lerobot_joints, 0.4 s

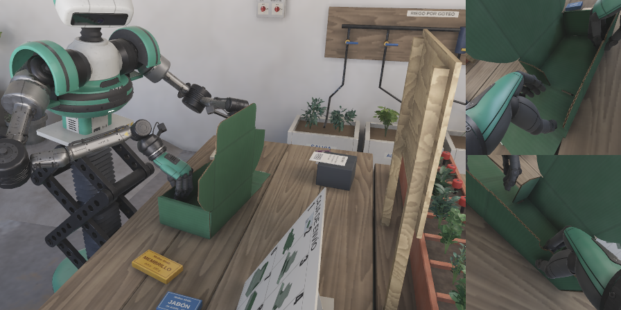R joints 41 54 -55 128 28 -73 55, 445 -134 824, 1 0 -100, 98 18 1, 0, tips 16 40 124, 21 52 126, 6 50 125, -12 46 121, -28 48 110. L joints 42 35 -40 99 64 -67 4, 506 65 826, -20 -23 -95, -77 64 1, 63, tips 15 -9 125, 21 -86 126, 4 -87 125, -13 -88 122, -28 -90 109. Torso joints 231. Base. Camera 1022 -994 1406, -39 82 -41, 90 43 0
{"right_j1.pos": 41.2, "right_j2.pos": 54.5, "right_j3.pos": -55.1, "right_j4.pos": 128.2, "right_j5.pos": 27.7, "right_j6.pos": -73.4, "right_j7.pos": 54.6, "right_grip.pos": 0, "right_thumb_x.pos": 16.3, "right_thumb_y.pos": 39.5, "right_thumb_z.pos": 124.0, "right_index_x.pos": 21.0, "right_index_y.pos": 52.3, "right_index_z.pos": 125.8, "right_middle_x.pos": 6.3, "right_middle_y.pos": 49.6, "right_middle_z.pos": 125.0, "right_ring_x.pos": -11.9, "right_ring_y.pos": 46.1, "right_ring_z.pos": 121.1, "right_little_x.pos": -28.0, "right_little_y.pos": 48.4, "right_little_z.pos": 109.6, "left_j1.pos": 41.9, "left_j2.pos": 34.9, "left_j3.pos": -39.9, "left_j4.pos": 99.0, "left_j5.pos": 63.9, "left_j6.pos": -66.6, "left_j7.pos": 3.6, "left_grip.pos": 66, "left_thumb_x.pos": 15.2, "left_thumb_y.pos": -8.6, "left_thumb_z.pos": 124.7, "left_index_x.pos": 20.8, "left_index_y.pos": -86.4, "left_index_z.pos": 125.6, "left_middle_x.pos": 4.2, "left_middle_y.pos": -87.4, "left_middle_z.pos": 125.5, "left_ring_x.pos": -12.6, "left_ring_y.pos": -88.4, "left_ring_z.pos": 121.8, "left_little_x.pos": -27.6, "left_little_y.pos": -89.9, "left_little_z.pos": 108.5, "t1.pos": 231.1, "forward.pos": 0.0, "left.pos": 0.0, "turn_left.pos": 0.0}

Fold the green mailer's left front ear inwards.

{"right_j1.pos": 41.0, "right_j2.pos": 54.3, "right_j3.pos": -55.4, "right_j4.pos": 127.8, "right_j5.pos": 27.5, "right_j6.pos": -73.3, "right_j7.pos": 54.6, "right_grip.pos": 0, "right_thumb_x.pos": 18.1, "right_thumb_y.pos": 73.4, "right_thumb_z.pos": 106.0, "right_index_x.pos": 19.4, "right_index_y.pos": 30.6, "right_index_z.pos": 115.0, "right_middle_x.pos": 5.1, "right_middle_y.pos": 39.3, "right_middle_z.pos": 119.4, "right_ring_x.pos": -11.7, "right_ring_y.pos": 42.0, "right_ring_z.pos": 119.3, "right_little_x.pos": -27.9, "right_little_y.pos": 48.4, "right_little_z.pos": 109.5, "left_j1.pos": 37.5, "left_j2.pos": 39.4, "left_j3.pos": -39.0, "left_j4.pos": 108.4, "left_j5.pos": 57.3, "left_j6.pos": -69.3, "left_j7.pos": 19.1, "left_grip.pos": 54, "left_thumb_x.pos": 15.2, "left_thumb_y.pos": -14.3, "left_thumb_z.pos": 124.7, "left_index_x.pos": 21.3, "left_index_y.pos": -83.0, "left_index_z.pos": 125.6, "left_middle_x.pos": 4.3, "left_middle_y.pos": -83.5, "left_middle_z.pos": 125.3, "left_ring_x.pos": -12.6, "left_ring_y.pos": -83.6, "left_ring_z.pos": 121.8, "left_little_x.pos": -27.3, "left_little_y.pos": -85.7, "left_little_z.pos": 109.2, "t1.pos": 230.9, "forward.pos": 0.0, "left.pos": 0.0, "turn_left.pos": 0.0}
